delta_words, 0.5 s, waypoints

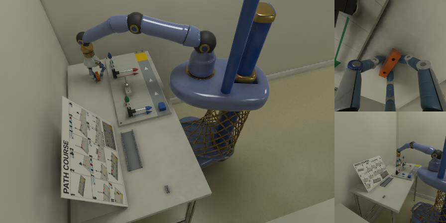R -448 848 1006, 1 100 0, -92 1 -39, 40, tips 0 -27 147, 25 14 147, -24 14 147. Base. Camera 868, -1 77 64, 100 1 0

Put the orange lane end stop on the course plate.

R right 0 close 17t500509500i493495500m509495500 B500500500
